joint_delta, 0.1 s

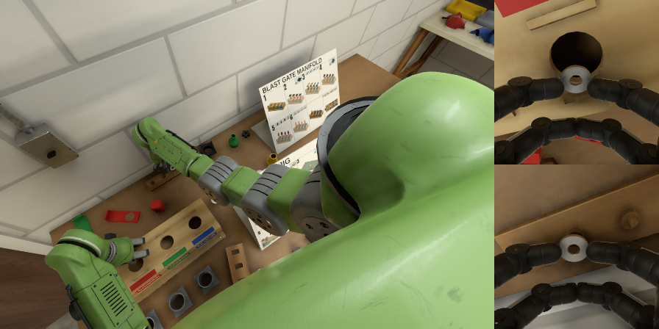R joints -15 33 11 46 145 99 95, 634 -72 34, 13 -4 -99, 34 94 0, 17, tips 19 -18 131, 18 15 132, -18 6 130, -18 -6 130. L joints -2 -29 34 109 132 135 23, 381 177 96, 13 -5 -99, 34 94 0, 16, tips 18 15 131, 18 -17 130, -18 -6 130, -18 6 130. Torso joints 839. Base. Camera 86 -41 810, 40 -31 -86, -61 -79 0

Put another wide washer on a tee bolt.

R500498505503496510496485t500505498i500491496m500496497r500504498 L500500500500500500500485t500497498i500505497m500505497r500494497 B500500500
